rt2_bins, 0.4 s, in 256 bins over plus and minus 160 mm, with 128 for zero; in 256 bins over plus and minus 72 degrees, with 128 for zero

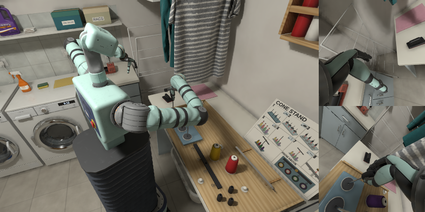R 463 50 191, 0 0 -100, 48 88 0, 15, tips 13 25 105, 21 53 105, 6 52 105. L 382 443 290, 0 0 -100, -94 -34 0, 81, tips 13 10 103, 18 -89 104, 3 -90 105. Base. Camera -172 -702 861, 45 66 -60, 80 -60 -6

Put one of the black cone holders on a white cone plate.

0 127 128 119 128 128 128 254 128 128 128 128 128 128 128 128 128 128 128 128 128 128 128 0 128 128 128 128 128 128 128 128 128 128 128 128
